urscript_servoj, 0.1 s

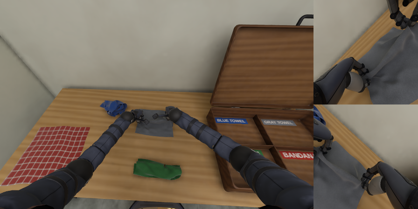R joints 35 17 -59 75 7 -57 54, 599 -75 67, 5 -1 -100, 100 5 5, 0, tips 15 42 123, 23 55 125, 6 54 125, -10 43 56, -22 41 51. L joints 26 10 -34 62 13 -41 14, 614 116 15, 4 -1 -100, -97 25 -4, 1, tips 16 -38 123, 23 -54 125, 6 -53 124, -10 -43 56, -22 -42 51. Torso joints 863. Base. Head 0 50. Camera 127 0 770, 64 0 -77, 0 -100 0
servoj([0.6159, 0.2970, -1.0266, 1.3039, 0.1159, -0.9889, 0.9456]) # right
rq_move(255) # right
set_thumb([0.015, 0.042, 0.123]) # right
set_index([0.023, 0.055, 0.125]) # right
set_middle([0.006, 0.054, 0.125]) # right
set_ring([-0.010, 0.043, 0.056]) # right
set_little([-0.022, 0.041, 0.051]) # right
servoj([0.4546, 0.1795, -0.5893, 1.0788, 0.2320, -0.7186, 0.2463]) # left
rq_move(253) # left
set_thumb([0.016, -0.038, 0.123]) # left
set_index([0.023, -0.054, 0.125]) # left
set_middle([0.006, -0.053, 0.124]) # left
set_ring([-0.010, -0.043, 0.056]) # left
set_little([-0.022, -0.042, 0.051]) # left
set_torso([0.863])
set_base([0.000, 0.000, 0.0000])
set_head([0.0004, 0.8724])

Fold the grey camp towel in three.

set_thumb([0.017, 0.051, 0.120]) # right
set_index([0.022, 0.049, 0.123]) # right
set_middle([0.006, 0.050, 0.123]) # right
set_little([-0.021, 0.041, 0.051]) # right
servoj([0.4529, 0.1829, -0.5853, 1.1023, 0.2274, -0.7402, 0.2535]) # left
rq_move(255) # left
set_thumb([0.016, -0.047, 0.120]) # left
set_index([0.022, -0.049, 0.123]) # left
set_middle([0.006, -0.049, 0.123]) # left
set_ring([-0.011, -0.043, 0.056]) # left
set_little([-0.021, -0.041, 0.052]) # left
set_head([0.0004, 0.8752])
